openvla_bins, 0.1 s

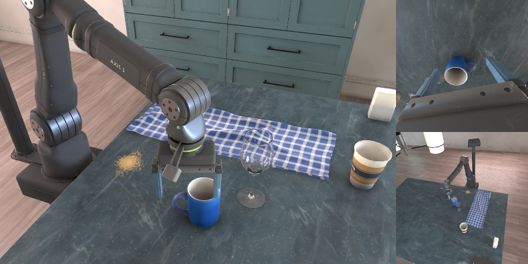R -22 126 732, 0 81 58, -100 0 0, 110. Camera 675, -1 -81 -58

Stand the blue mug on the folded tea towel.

130 126 131 129 104 110 255
